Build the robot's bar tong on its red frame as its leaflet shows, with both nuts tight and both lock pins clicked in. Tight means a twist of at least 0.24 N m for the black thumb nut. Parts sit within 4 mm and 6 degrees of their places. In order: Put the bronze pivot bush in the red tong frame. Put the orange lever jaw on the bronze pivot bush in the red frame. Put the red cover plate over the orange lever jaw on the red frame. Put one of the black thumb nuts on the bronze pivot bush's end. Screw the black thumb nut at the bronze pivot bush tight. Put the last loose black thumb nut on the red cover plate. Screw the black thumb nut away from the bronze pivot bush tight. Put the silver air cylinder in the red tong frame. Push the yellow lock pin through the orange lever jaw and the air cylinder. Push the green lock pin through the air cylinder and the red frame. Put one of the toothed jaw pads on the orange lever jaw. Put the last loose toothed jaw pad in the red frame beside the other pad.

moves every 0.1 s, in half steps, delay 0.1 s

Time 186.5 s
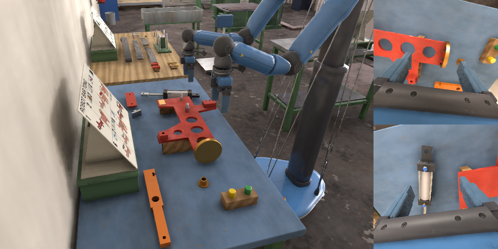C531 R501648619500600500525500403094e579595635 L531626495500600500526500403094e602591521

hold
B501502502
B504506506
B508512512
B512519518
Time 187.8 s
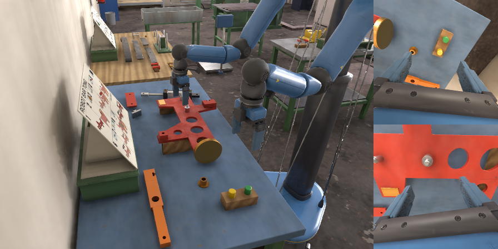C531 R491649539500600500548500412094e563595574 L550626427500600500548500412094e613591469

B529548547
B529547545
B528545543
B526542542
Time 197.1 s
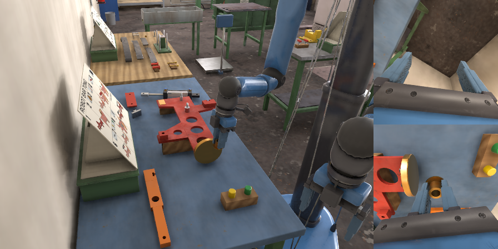C531 R524651469490599496540500408025e584608529 L569626362500600500563500422094e620591415

B518476436
B519474430
B520472426
B521471424
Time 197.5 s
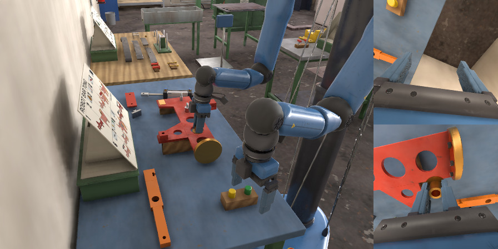C531 R506651499489599498520500402025e577608545 L527626384500600500545500411094e587591427

B522471423
B522471423
B521471425
B520473429
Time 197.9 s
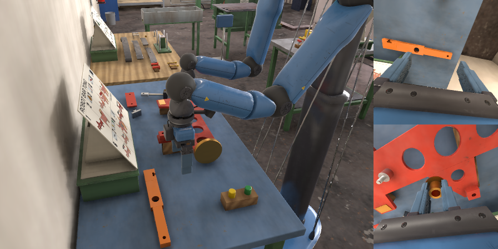C531 R492651537490599500496500400025e572608565 L485626421500600500523500403094e554591448

B518475434
B516478440
B515480447
B513484456
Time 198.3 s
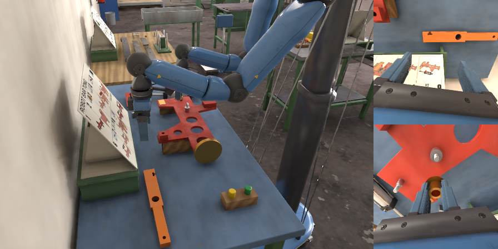C531 R488651571490599502476500403025e572608581 L459626459500600500503500400094e533591469

B510487465
B508491475
B505495486
hold
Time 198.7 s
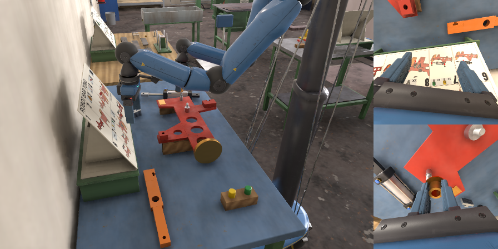C531 R489651588490599503467500406025e573608588 L448626479500600499493499400094e525591480

hold
hold
hold
hold
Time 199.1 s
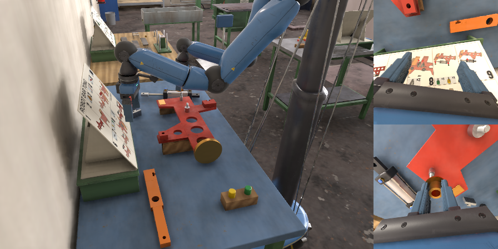C531 R489651587490599504467500406025e573608588 L449626478500600500493500400094e525591480

hold
R506496508500502500500
R511494512500504500500
R511504509
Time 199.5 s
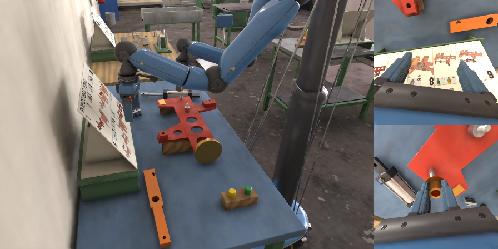C531 R490650589490599504466500406025e574608588 L448626479500600500493500400094e525591480

R508516504
R503514501
hold
hold
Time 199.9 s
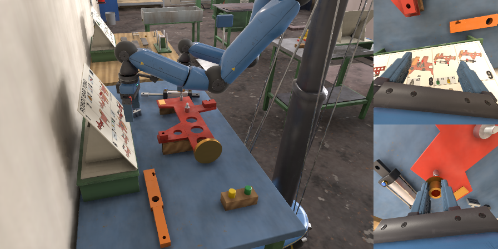C531 R491653590490599504465500406025e575608588 L449626478500600500493500400094e525591480

hold
R502504499500506500500
R505512497500510500500
R504522495
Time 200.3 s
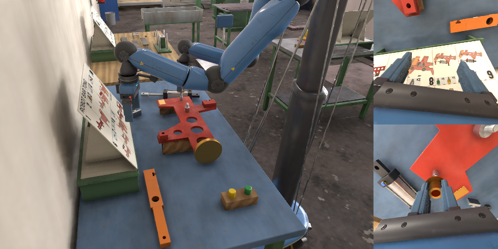C531 R491654590490599504462500407025e576608588 L449626479500600500493500400094e525591480

R502528496
R500526500
R501520502
R500516500
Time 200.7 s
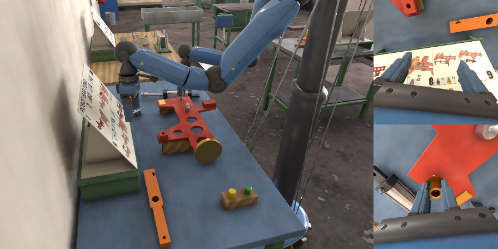C531 R491660589490599504461500408025e577608588 L449626479500600500493500400094e525591480

R500512500
hold
hold
hold
